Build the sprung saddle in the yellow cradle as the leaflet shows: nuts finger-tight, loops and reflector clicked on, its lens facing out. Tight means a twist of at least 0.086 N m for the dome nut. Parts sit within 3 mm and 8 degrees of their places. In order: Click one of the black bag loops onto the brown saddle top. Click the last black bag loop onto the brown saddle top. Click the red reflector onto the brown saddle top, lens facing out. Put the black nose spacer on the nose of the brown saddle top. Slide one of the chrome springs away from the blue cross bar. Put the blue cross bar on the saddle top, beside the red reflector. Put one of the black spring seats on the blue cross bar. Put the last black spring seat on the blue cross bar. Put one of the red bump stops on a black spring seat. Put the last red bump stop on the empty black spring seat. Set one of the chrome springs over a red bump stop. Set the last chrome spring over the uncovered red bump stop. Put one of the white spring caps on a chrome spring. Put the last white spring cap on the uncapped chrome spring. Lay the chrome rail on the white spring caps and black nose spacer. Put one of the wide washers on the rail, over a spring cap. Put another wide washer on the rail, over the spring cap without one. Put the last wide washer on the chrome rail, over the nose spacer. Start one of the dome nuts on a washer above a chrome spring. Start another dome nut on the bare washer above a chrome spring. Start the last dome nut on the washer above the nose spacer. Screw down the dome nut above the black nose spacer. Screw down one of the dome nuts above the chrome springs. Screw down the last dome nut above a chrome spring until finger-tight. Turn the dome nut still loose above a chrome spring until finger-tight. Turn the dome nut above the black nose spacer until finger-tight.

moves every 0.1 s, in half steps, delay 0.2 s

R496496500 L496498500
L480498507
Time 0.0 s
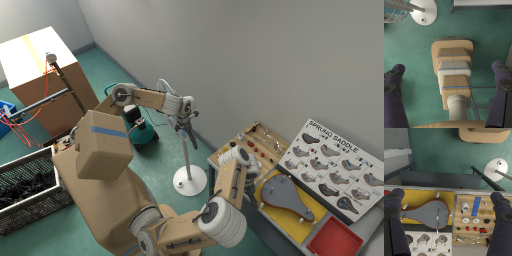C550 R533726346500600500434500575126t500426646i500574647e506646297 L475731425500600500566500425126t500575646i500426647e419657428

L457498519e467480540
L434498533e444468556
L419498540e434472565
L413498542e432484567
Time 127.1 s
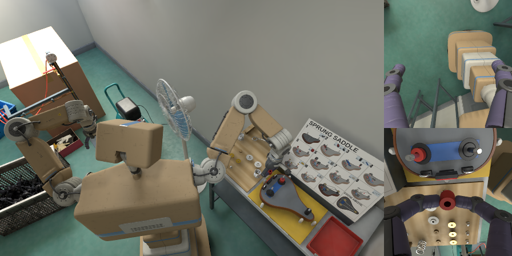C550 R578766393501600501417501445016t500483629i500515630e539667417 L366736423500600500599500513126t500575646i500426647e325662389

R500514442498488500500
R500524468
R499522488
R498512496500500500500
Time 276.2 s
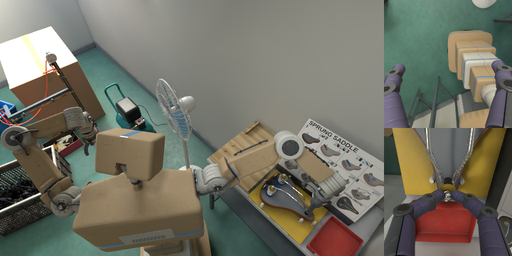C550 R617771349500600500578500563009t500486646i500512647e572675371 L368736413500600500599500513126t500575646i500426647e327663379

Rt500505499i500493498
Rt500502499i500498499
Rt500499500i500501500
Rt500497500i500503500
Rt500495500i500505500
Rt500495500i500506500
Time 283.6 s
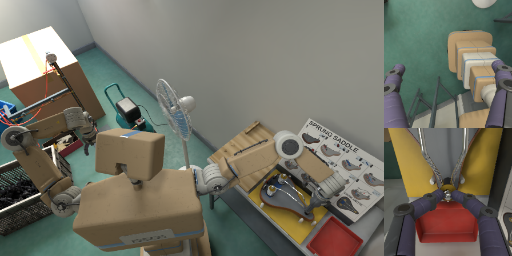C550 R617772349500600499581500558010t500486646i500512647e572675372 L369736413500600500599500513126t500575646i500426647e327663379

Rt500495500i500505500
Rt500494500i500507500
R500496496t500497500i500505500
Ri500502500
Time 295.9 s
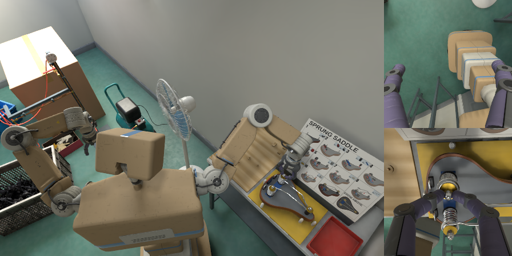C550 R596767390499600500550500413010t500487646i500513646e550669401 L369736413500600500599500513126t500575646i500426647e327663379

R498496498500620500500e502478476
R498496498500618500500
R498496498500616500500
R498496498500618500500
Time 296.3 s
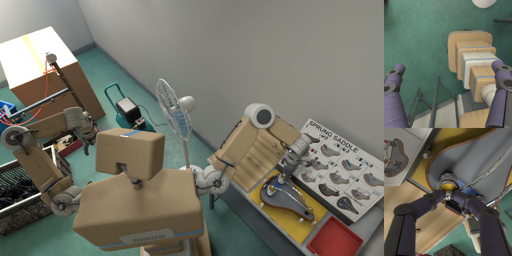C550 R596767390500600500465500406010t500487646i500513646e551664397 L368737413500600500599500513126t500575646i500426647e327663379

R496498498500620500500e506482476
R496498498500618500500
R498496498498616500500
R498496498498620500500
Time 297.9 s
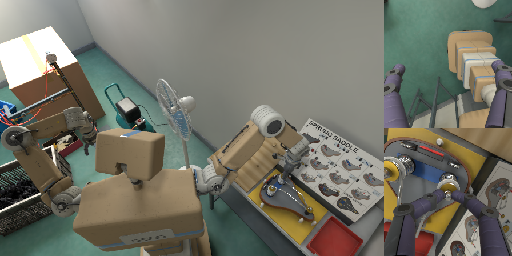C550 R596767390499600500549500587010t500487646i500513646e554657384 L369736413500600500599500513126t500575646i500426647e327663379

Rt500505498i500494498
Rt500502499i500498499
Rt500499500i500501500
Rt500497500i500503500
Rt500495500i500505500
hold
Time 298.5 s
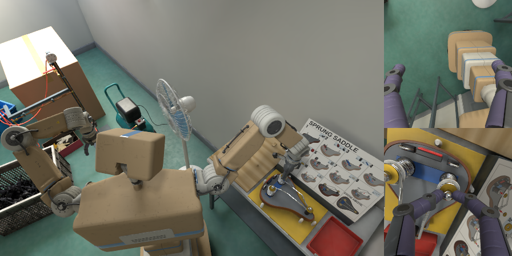C550 R596768390499600500554501584012t500485646i500514646e554657384 L369736413500600500599500513126t500575646i500426647e327663379

Rt500497500
hold
R500496498500492498500
R500496498502454500500
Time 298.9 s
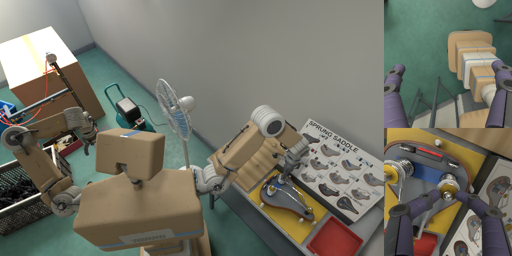C550 R596768390499600500554501584021t500481646i500518646e554657384 L369736413500600500599500513126t500575646i500426647e327663379

R498494498502414500500
R498494496500396500500
R498496496500390500500
R498498498500390500500
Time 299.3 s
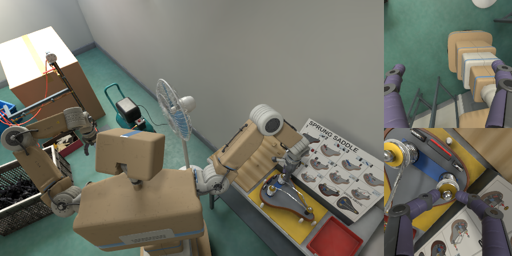C550 R596767390500600500514500599022t500480646i500519646e553658386 L369736413500600500599500513126t500575646i500426647e327663379

R500498498500390500500
R498496498500390500500
R498496496502388500500
R498496498502390500500
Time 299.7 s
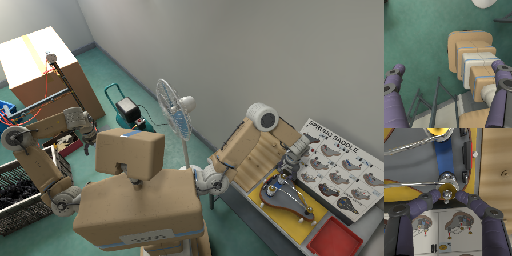C550 R596767390500600500447500585022t500480646i500519646e551661393 L369736413500600500599500513126t500575646i500426647e327663379

R498496496500390500500
R498498498500392500500
R500498498500390500500e499516516
R500496496500388500500
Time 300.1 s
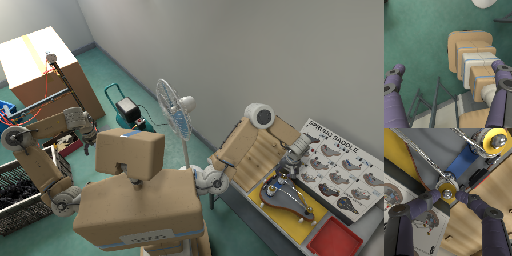C550 R596767390500600500402500518022t500480646i500519646e550664398 L369736413500600500599500513126t500575646i500426647e327663379

R498496496500392500500
R498496498500388500500
R498498498500390502500
R498498496500390502500
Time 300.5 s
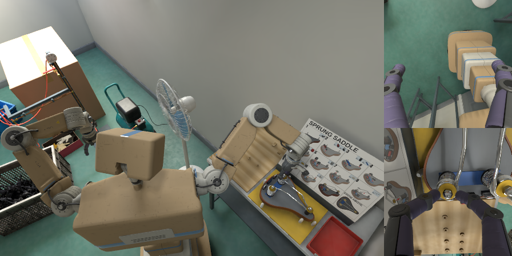C550 R596767390500600500425500434022t500480646i500519646e550668402 L369736413500600500599500513126t500575646i500426647e327663379

R500496496502390500500
R500496498502388500500
R498496498500390500500e501518510
R498498498500390500500
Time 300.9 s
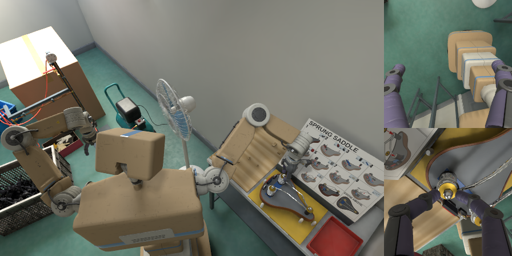C550 R596767390500600500497500400022t500480646i500519646e550673405 L369736413500600500599500513126t500575646i500426647e327663379

R498498496502392500500
R498498496500388502500e502504500
R500496498500388500500
R500496498502390500500e500498498
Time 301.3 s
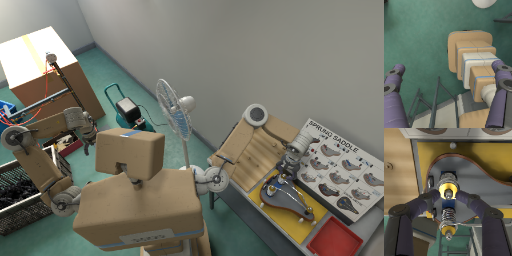C550 R596767390500600500570500429022t500480646i500519646e549678408 L369736413500600500599500513126t500575646i500426647e327663379

R498496498500398500500t500505500i500495500
R498498498500434500500e500502502
Rt500505500i500495500
Rt500505500i500495500
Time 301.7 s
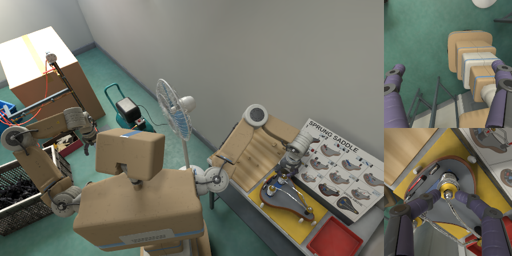C550 R596767390500600500600500497017t500483646i500517647e549678408 L368736413500600500599500513126t500575646i500426647e327663379

R498498496500508500500t500505500i500495500
R498498496500548500500t500503499i500497499
R498498496500592500500t500505497i500492496
R500498496500614500500i500491496
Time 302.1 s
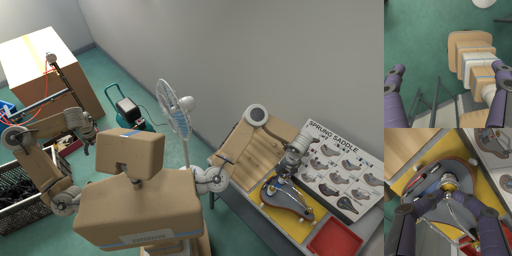C550 R596767390500600500600500499011t500486647i500514647e550678408 L368736413500600500599500513126t500575646i500426647e327663379

R498498496500614500500t500507497i500490496
R498496498500618500500t500507498i500491497e499474484
R498496498500618500500
R498496498500616500500
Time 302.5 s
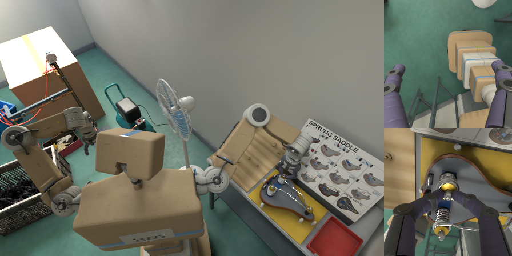C550 R597768390500600500565500424010t500487646i500513646e550674405 L369736413500600500599500513126t500575646i500426647e327663379

R498498496498618498500
R496498496498616498500e497476484
R496496498500616500500
R498496498500618500500
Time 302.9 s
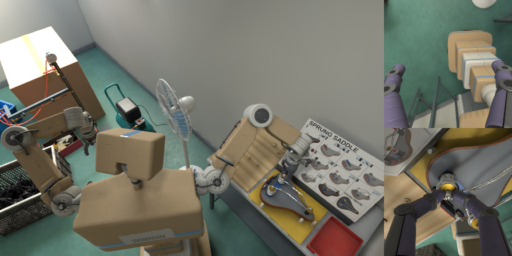C550 R597768390500600500486500401009t500487646i500513647e550669402 L369736413500600500599500513126t500575646i500426647e327663379

R498498498500618500500
R496498498500614498500
R496498498500616500500
R498498498500616500500e506482474
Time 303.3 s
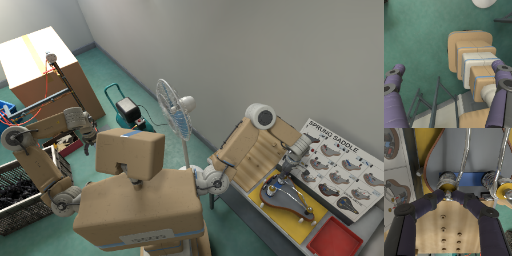C550 R597768390500600500415500447009t500487646i500513647e551664397 L369736413500600500599500513126t500575646i500426647e327663379

R498498498500616500500
R498498500500616500500
R498498500500618500500
R498498500500616500500
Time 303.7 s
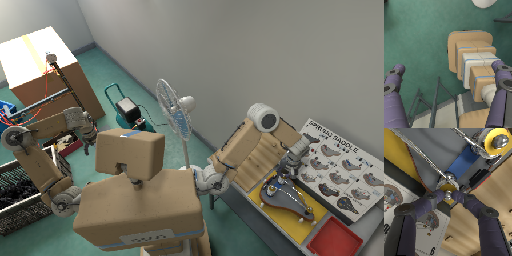C550 R596768390500600500405500530009t500487646i500513647e552660392 L368736413500600500599500513126t500575646i500426647e327663379

R498498498500616500500e503494488
R498498498500614500500e502498498
R498498500500616500500e502500500
R498498500500618500500e500502502
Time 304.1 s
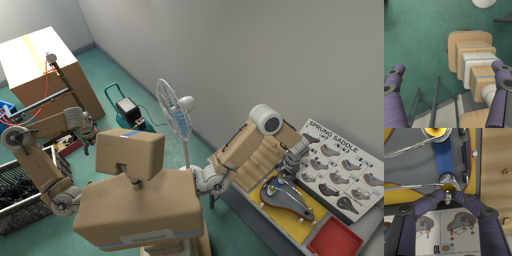C550 R596768390500600500459500591009t500487646i500513647e553658387 L369736413500600500599500513126t500575646i500426647e327663379

R498498498500618500500
R500498498500618500500
R500498498500610500500
R498498498500568498500
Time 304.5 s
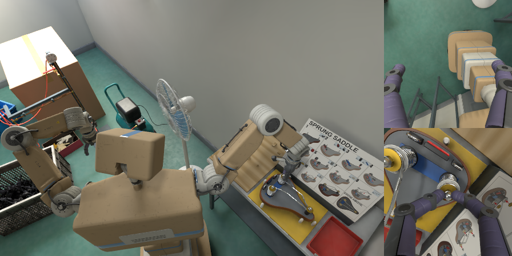C550 R596768390500600500543500590009t500487647i500513646e553658387 L368737413500600500599500513126t500575646i500426647e327663379

R498498498
R498498498500504500500
hold
hold
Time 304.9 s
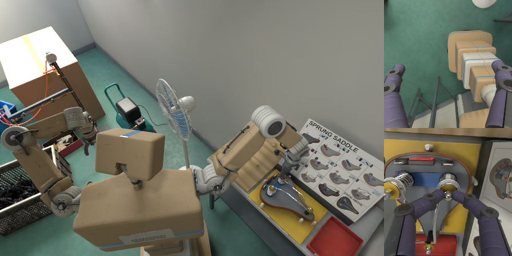C550 R596768390500600500576500565009t500487646i500513646e554657383 L369736413500600500599500513126t500575646i500426647e327663379

Rt500505498i500494498
Rt500502499i500498499
Rt500499500i500501500
Rt500497500i500503500
Rt500495500i500505500
Rt500494499i500507500
Rt500496500
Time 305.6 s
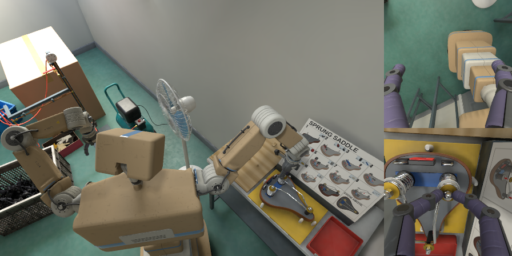C550 R596768390500600500576500565013t500484647i500514646e554657383 L369736413500600500599500513126t500575646i500426647e327663379

Rt500499500i500505501
R500496496500492500500i500501500
R500494496500454500500i500499500
R498492498502412500500
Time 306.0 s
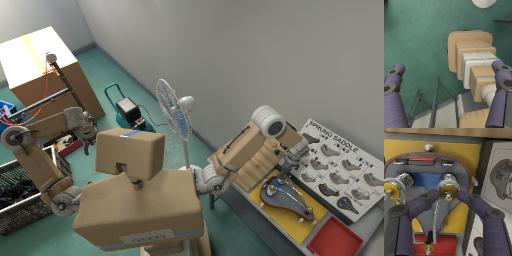C550 R596768390500600500575501566024t500480646i500521647e554657383 L369736413500600500599500513126t500575646i500426647e327663379

R498494500502392500500
R498496498500388500500
R498496498500388500500
R500496496500388500500
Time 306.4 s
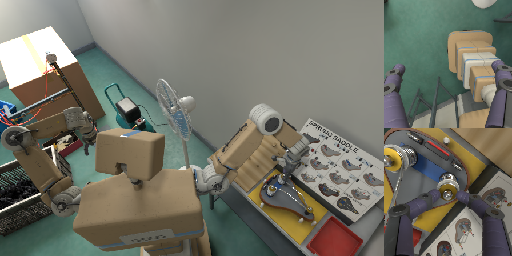C550 R596767390500600500532500595023t500480646i500520646e553658387 L368736413500600500599500513126t500575646i500426647e327663379

R498498496502390500500
R498498498502388500500
R498496498500388500500
R498496498500388500500
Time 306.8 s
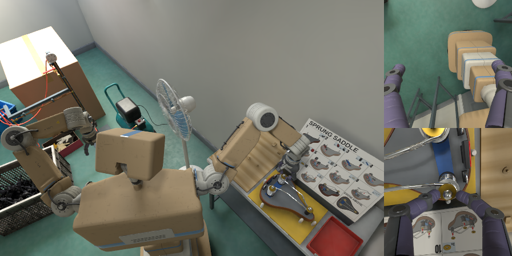C550 R596767390500600500443500582023t500480646i500519646e551661393 L369736413500600500599500513126t500575646i500426647e327663379

R498496496500388500500
R498498496500388500500
R500498498500388500500
R500496498500386500500
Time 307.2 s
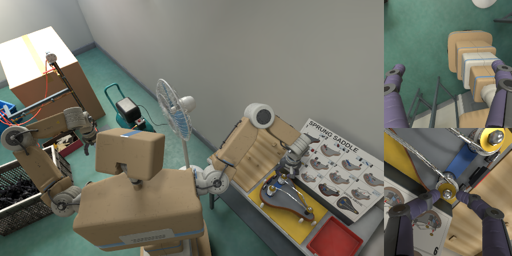C550 R596767390500600500401500515023t500480646i500519646e550665398 L369736413500600500599500513126t500575646i500426647e327663379

R498496496500388500500e499516514
R498496496500388500500
R498498498500388502500
R498498498500388502500
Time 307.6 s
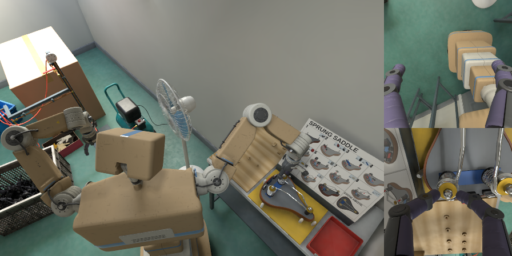C550 R596767390500600500423500436023t500480646i500519646e550669402 L369736413500600500599500513126t500575646i500426647e327663379

R500496498502388500500
R500496496502388500500
R498498496502388500500
R498498498500388500500
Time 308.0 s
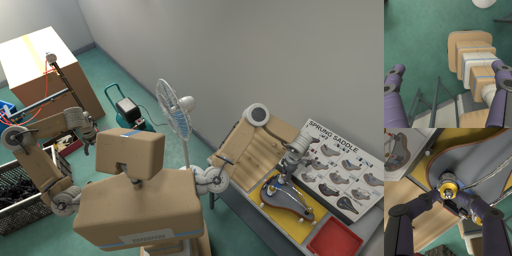C550 R596767390500600500495500400023t500480646i500519646e549674406 L369736413500600500599500513126t500575646i500426647e327663379

R500496498500390500500e500502500
R498496496500388500500
R498496496500388500500e500494496
R500498498500394500500t500506500i500495500
